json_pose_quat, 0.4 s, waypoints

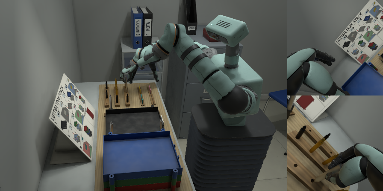R 568 -347 116, 0 0 -100, 100 7 0, 6, tips 13 31 104, 18 50 105, 4 50 105. L 499 251 447, 0 0 -100, -100 0 0, 81, tips 13 10 103, 18 -89 104, 3 -90 105. Base. Camera 564 1072 888, -7 -85 -53, -100 6 3
{"right": {"position": [0.568, -0.347, 0.116], "rotation": [0.002, 0.683, 0.731, 0.001], "gripper": 0.006, "thumb": [0.013, 0.031, 0.104], "index": [0.018, 0.050, 0.105], "middle": [0.004, 0.050, 0.105]}, "left": {"position": [0.499, 0.251, 0.447], "rotation": [0.000, 0.707, -0.707, 0.001], "gripper": 0.081, "thumb": [0.013, 0.010, 0.103], "index": [0.018, -0.089, 0.104], "middle": [0.003, -0.090, 0.105]}, "base": [0.000, 0.000, 0.000]}

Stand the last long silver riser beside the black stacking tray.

{"right": {"position": [0.529, -0.301, 0.140], "rotation": [0.001, 0.682, 0.731, 0.001], "gripper": 0.000, "thumb": [0.014, 0.038, 0.102], "index": [0.017, 0.045, 0.104], "middle": [0.004, 0.048, 0.104]}, "left": {"position": [0.498, 0.251, 0.447]}}
